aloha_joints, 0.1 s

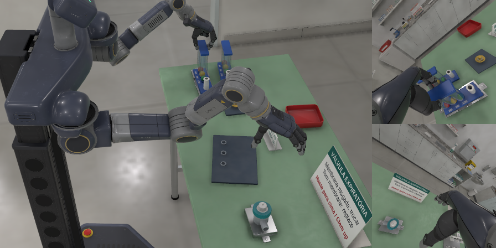R joints -11 87 32 68 -32 -109 -25, 620 -253 1226, 0 0 -100, 100 0 0, 96, tips 15 -12 123, 21 106 124, 4 106 125, -13 107 122, -28 104 102. L joints 85 56 -48 83 54 -84 -14, 431 567 994, -1 -1 -100, -98 -21 1, 30, tips 15 -22 125, 24 -66 126, 6 -67 125, -10 -42 56, -22 -42 51. Torso joints 605. Base. Camera 409 -1283 2204, -2 75 -66, 100 2 0
[1.490, 0.971, -0.830, 1.454, 0.949, -1.465, -0.244, 0.31, 0.015, -0.022, 0.125, 0.024, -0.066, 0.126, 0.006, -0.067, 0.125, -0.010, -0.042, 0.056, -0.022, -0.042, 0.051, -0.192, 1.524, 0.551, 1.191, -0.553, -1.895, -0.432, 1.00, 0.015, -0.012, 0.123, 0.021, 0.106, 0.124, 0.004, 0.106, 0.125, -0.013, 0.107, 0.122, -0.028, 0.104, 0.102, 0.605, 0.000, 0.000, 0.000]

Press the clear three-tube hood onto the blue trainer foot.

[1.492, 0.965, -0.832, 1.458, 0.941, -1.463, -0.236, 0.16, 0.016, -0.037, 0.121, 0.023, -0.058, 0.124, 0.006, -0.061, 0.123, -0.010, -0.042, 0.056, -0.022, -0.041, 0.051, -0.192, 1.524, 0.551, 1.191, -0.553, -1.895, -0.433, 1.00, 0.015, -0.012, 0.123, 0.021, 0.106, 0.124, 0.004, 0.106, 0.125, -0.013, 0.107, 0.122, -0.028, 0.104, 0.102, 0.605, 0.000, 0.000, 0.000]
